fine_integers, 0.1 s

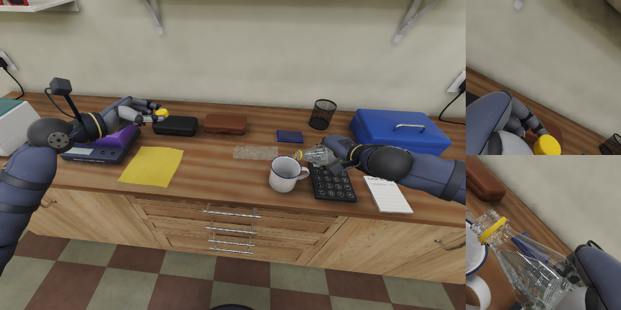R 583 -219 902, 30 10 -95, 90 30 31, 14, tips 17 22 122, 17 56 122, 4 47 125, -12 53 119, -28 66 109. L 546 243 1064, 30 -90 -31, -95 -31 0, 14, tips 17 -25 124, 15 -65 125, 6 -45 63, -10 -43 56, -22 -41 51. Camera 130 8 1366, 69 7 -72, 11 -99 0
58334,-21890,90249,17106,23824,3808,1430,1706,2205,12213,1716,5612,12204,430,4658,12458,-1234,5328,11949,-2770,6615,10871,54609,24264,106401,17028,-12351,12388,1435,1704,-2541,12421,1497,-6467,12512,647,-4486,6278,-988,-4288,5583,-2176,-4135,5100

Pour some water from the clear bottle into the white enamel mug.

58339,-21909,90720,16929,23708,3476,55,1938,6122,10776,1998,3709,11499,523,3418,11820,-1229,5327,11935,-2743,6564,10865,54573,24288,106418,17024,-12351,12393,15,1760,-4658,11813,1800,-4466,11810,641,-4441,6306,-1002,-4230,5597,-2137,-4135,5101
